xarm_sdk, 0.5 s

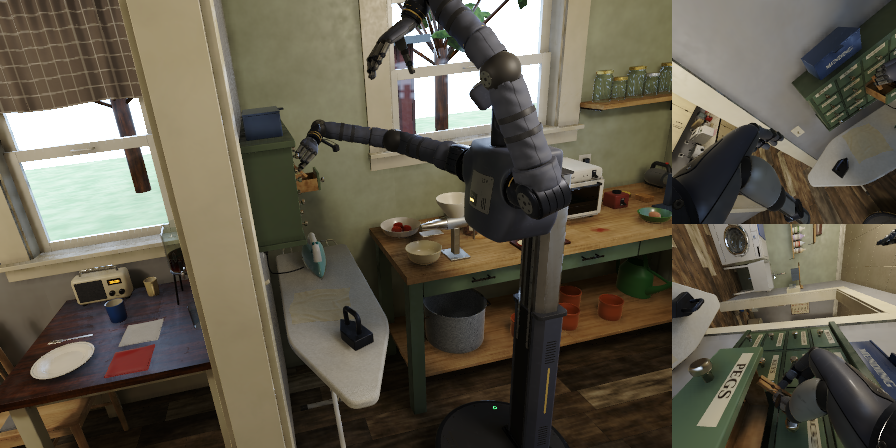R 628 -456 1416, 70 22 -68, -9 97 22, 0, tips 16 38 123, 16 58 124, 7 45 63, -11 43 56, -22 42 51. L 370 -50 1746, 0 0 -100, -100 0 0, 96, tips 15 12 123, 21 -106 124, 4 -106 125, -13 -107 122, -28 -104 102. Camera 763 1162 1794, -14 -92 -36, -98 19 -10
right.set_servo_cartesian([628.2, -455.8, 1416.1, 162.2, 44.2, 172.9])
right.set_gripper_position(0)
right.move_thumb(16.1, 38.1, 123.2)
right.move_index(16.3, 57.7, 123.8)
right.move_middle(6.6, 44.7, 62.7)
right.move_ring(-10.6, 42.6, 55.8)
right.move_little(-22.1, 41.7, 50.9)
left.set_servo_cartesian([370.1, -50.3, 1745.6, -180.0, -0.1, -90.0])
left.set_gripper_position(850)
left.move_thumb(15.0, 12.0, 123.1)
left.move_index(21.1, -105.7, 124.2)
left.move_middle(4.0, -106.2, 125.3)
left.move_ring(-12.5, -106.9, 121.5)
left.move_little(-28.1, -104.4, 102.2)

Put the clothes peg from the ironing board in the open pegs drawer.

right.set_servo_cartesian([628.5, -467.6, 1383.6, 162.3, 44.2, 172.9])
right.move_thumb(17.4, 47.5, 120.1)
right.move_index(17.8, 48.1, 120.3)
right.move_middle(6.5, 44.0, 63.4)
right.move_ring(-10.8, 42.8, 55.5)
right.move_little(-21.3, 40.8, 51.6)
left.set_servo_cartesian([370.0, -49.9, 1745.6, -180.0, -0.1, -90.0])
